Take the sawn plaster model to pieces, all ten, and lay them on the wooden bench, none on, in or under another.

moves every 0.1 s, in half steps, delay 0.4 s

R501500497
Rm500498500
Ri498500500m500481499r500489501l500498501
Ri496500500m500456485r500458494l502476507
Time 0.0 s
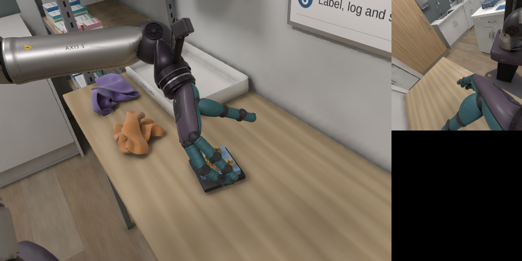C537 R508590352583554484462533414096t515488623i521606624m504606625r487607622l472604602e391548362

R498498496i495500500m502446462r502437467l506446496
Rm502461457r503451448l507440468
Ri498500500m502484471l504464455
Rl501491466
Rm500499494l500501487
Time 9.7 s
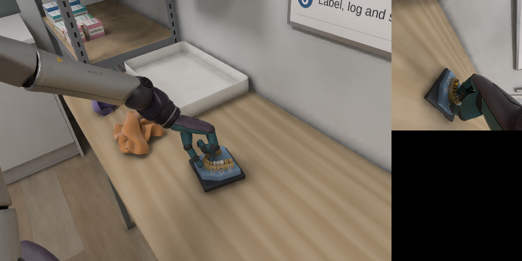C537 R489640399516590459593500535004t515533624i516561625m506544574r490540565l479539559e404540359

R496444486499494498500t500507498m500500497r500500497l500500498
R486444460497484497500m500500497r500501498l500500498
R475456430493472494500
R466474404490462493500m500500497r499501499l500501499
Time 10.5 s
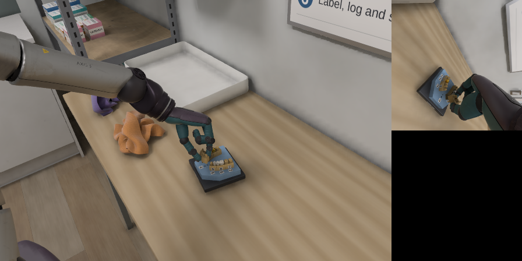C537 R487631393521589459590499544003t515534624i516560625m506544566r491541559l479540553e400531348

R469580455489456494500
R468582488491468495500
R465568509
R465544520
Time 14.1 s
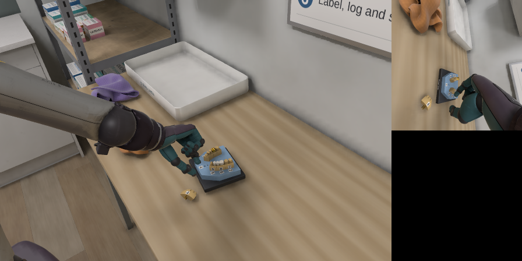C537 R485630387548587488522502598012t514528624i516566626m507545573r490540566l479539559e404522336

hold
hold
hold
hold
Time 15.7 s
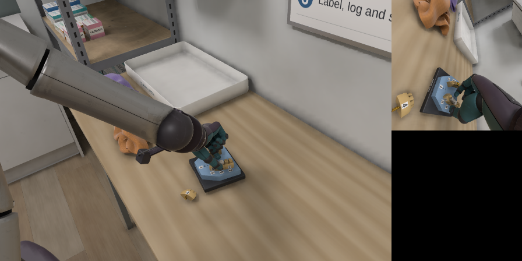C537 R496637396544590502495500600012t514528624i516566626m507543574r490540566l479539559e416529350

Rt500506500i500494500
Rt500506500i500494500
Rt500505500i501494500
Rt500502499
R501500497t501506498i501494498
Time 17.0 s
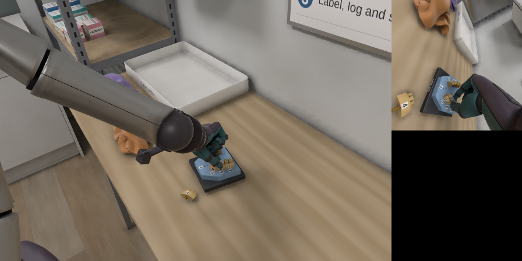C537 R497637396544590502495500600000t515537625i516555626m507544570r490540562l479540556e416530350

R419470495501510502500
R389484493501514502500m500500497l500500498e443464418
R376500492501516502500r499501498e437474428
R387530492499516503500e421504476
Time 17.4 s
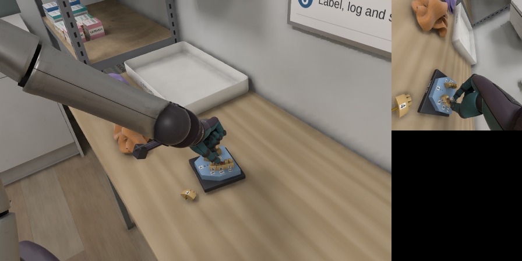C537 R494632395544590502496500600000t515537625i516555626m507544567r490540559l479541554e415525344

R411558492499516503500m500501499r500501499l500501499e408538530
R445580494499514503500e407570577
R474584496501510502500e420586595
R492572497
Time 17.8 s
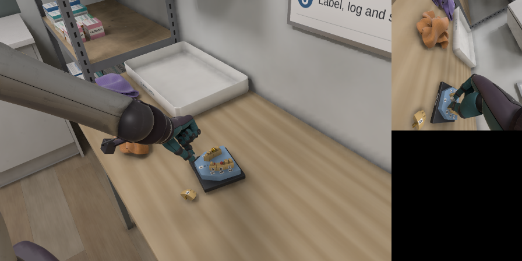C537 R476631395543590499503499600000t515537624i516556626m507544564r490542557l479541552e405521333

R501554497
R501532497500502500500
hold
hold
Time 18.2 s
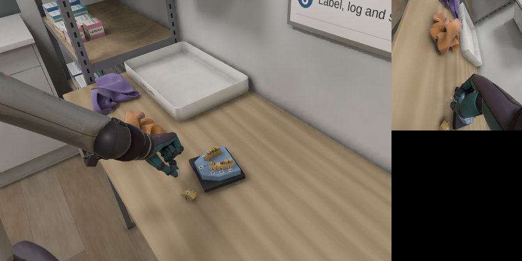C537 R469644394542591496510500600000t515537624i516556626m507545563r490542556l478541551e392532346

hold
hold
hold
hold
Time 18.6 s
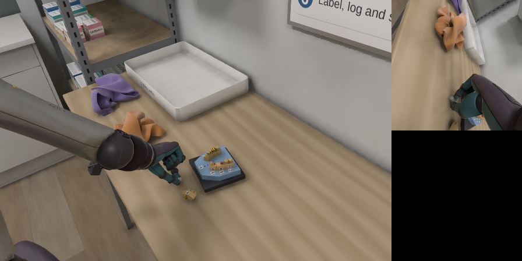C537 R469648394542591495511500599000t515537624i516556626m507545563r490542556l478541551e390537350

hold
R500498500
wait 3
Rt501508497i501492497r499501500
Rt500503499i500497499r500501500
Rt500499500i500501500r500499500
Rt500497500i500503500r500499500
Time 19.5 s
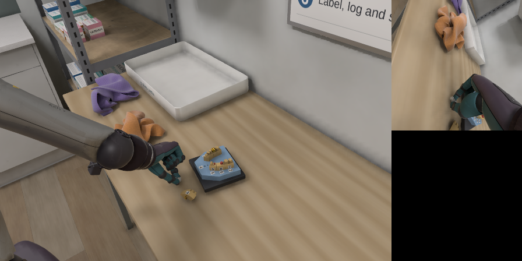C537 R469648395542591495511500599000t515537624i516556626m507545563r490542556l478541551e390537350

Rt500495500i500505500
Rt500490500i499510500m500500502r500500503l500500503
Rt500493500i499507500m500499507r500499504l500499503
Rt500497500m500499505r500499507l501498506
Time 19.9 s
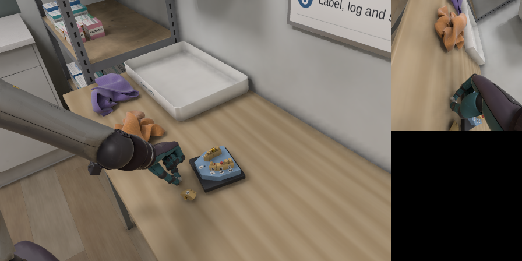C537 R469648395542591495511500599001t515535624i516558626m507545563r490542556l478541551e390537350

hold
Rm499499504r500500504l500500503
R501496497l500500502
R501476497r500500502
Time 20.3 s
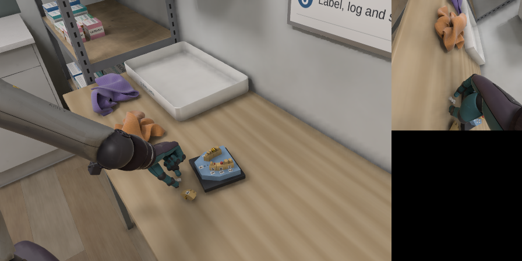C537 R469648395542591495511500599013t515527624i515566626m507544569r490541561l478540555e390537350

R501452497m500501502
R505422498500506500500
R519406498500510500500m500501502
R551412501501516497500
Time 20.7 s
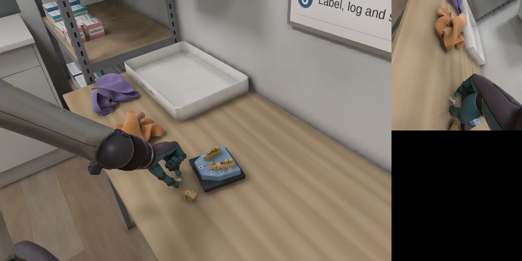C537 R469647395542591495511500599012t515528624i515566626m506542572r490541565l479539559e390536349

R587434503501518497500
R613462506500518496500
R617482507501516497500
R596502505499512498500e549514541
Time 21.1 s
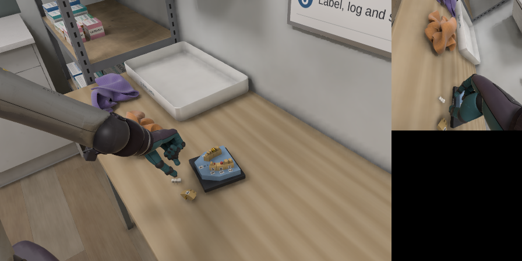C537 R472635395541591494515500599012t515528624i515566626m506543574r490541566l479539559e401522334

R566516501499508498500e516526554
R535518500e493526547
Re491516528
R505502498502502499500
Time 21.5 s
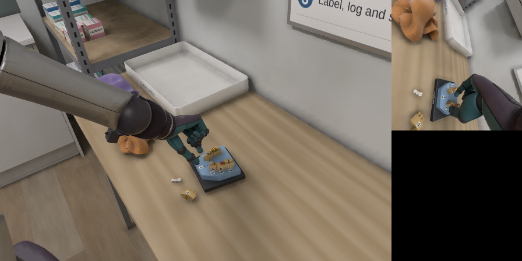C537 R489631396542590490524500597012t515528624i515566626m506544574r490541566l479539559e416520334

hold
hold
hold
R499514498
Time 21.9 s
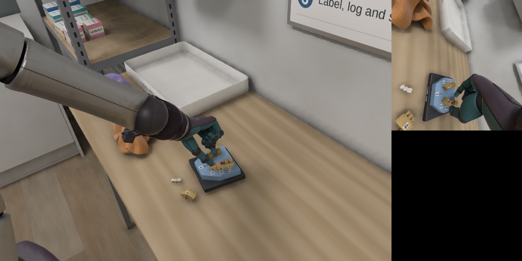C537 R493633396543590488526500597012t515528624i515566626m506544574r490541566l479539559e415523340

R498528496
R498538496
R501538497
R501526497
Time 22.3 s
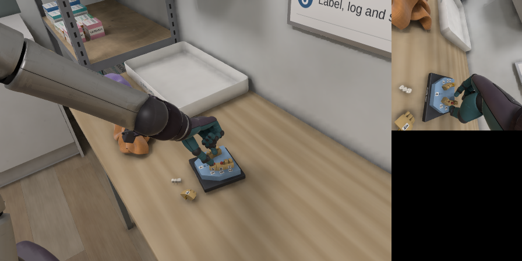C537 R493633396542590489526500597012t515528624i515566626m506544574r490541566l479539559e414524341

hold
hold
hold
hold
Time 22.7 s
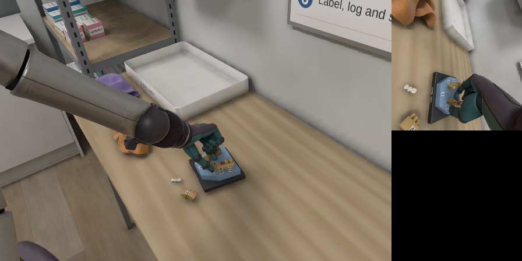C537 R493639396542590489526500597012t515528624i515566626m506544574r490541566l479539559e410530349

Rt500505500i500494500
hold
Rt500505500i500493500
Rt500505500i501493500
Rt500500499
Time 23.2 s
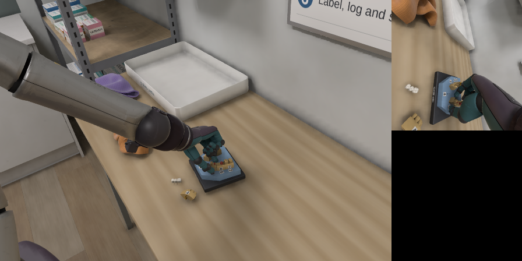C537 R493640396543590489526500597011t515529624i515565626m506544574r490541566l479539559e409530350

Rt501505498i501495498m500500499r500500499
Rt501509497i501492496m500500497r500500497l500500497
Ri501493497
R500496496m500500497r500500497
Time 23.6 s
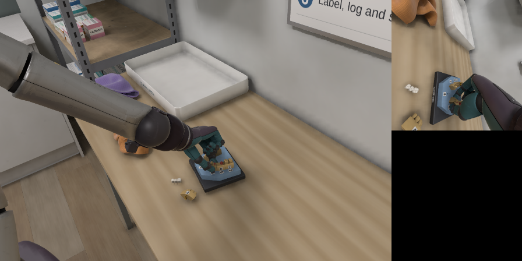C537 R493640396543590489526500597005t515532625i516559627m506544574r490541566l479539559e409530350

R501490497m500500497r500500497l501501498
R500476496i501492498m500500497l501501498
R500458496m500500497r500500497l500501498
R505446476499496498500
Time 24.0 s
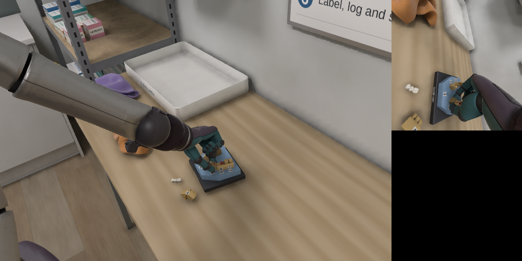C537 R493640396543590489526500597004t515533624i516558626m506544571r490540563l479539556e409530350

R515448445499490494500m500500497r500501498l500501498
R523460409498486490500
R529478384499482487500
R529500373499480487500m500500498r499501499e491502504
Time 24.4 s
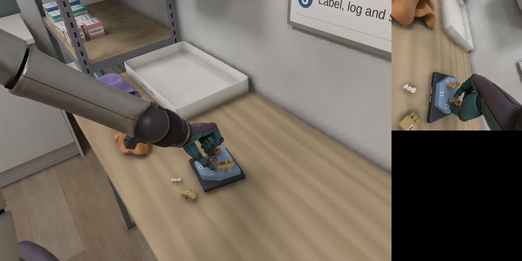C537 R493635395543590489526500597004t515533624i516558626m506544568r490541559l479541554e413525343

R528524376499480487500
R517552400499480487500
R504578437499482487500
R487584466498486490500
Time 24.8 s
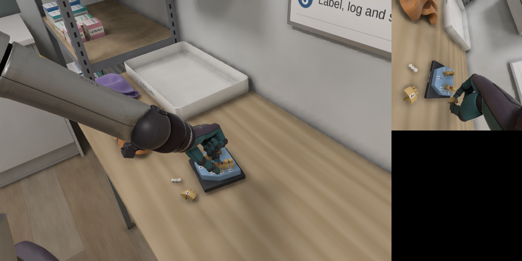C537 R497631380549587492517500599004t515533624i516558626m506544565r490542558l479541553e412522337

R471572484
R462550493
R459532496
R466518498
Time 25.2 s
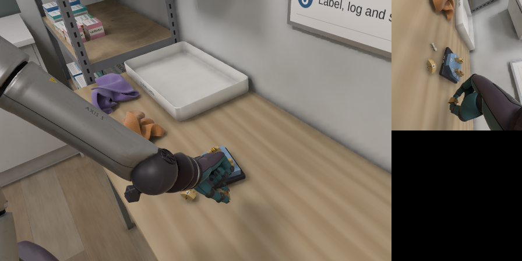C537 R499640368555584497507500600004t515533624i516558626m506544564r490542558l478542552e414530352

hold
hold
hold
R499500498
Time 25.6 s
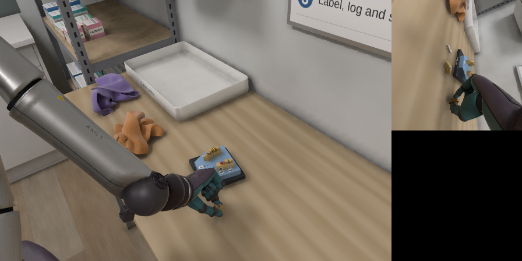C537 R493647368556583497505500600004t515533624i516558626m506544564r490542558l478542552e411536358

hold
hold
Rt501504499i501496499
Rt501500500i500500501
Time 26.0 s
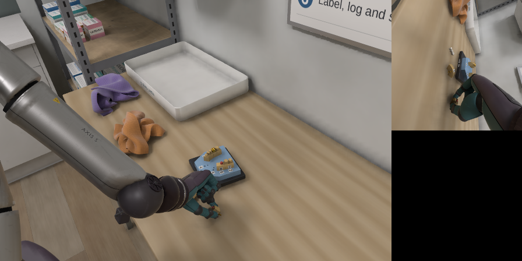C537 R492648368556583497505500600004t515533624i516558626m506544564r490542558l478542552e410536358

Rt500498500i500502500
Rt500496500i499503499
Rt500493500i499508499m500500502r500500502l500499501
Ri499507499r500500503l500498503
